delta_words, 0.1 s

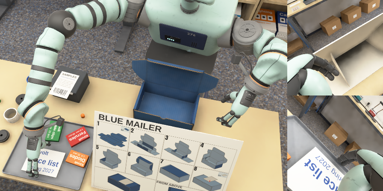R -338 912 320, 2 100 -2, -20 -2 -98, 81, tips 13 -18 99, 18 96 100, 4 97 102. L 243 682 393, -31 90 30, 25 -23 94, 47, tips 13 -9 104, 17 -69 106, 3 -69 105. Base. Camera 1717, 1 84 54, 100 -2 0

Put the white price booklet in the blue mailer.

R down 7 near 1t500500500i500500500m500500500 L right 0 open 1t500500500i500500500m500500500 B500500500
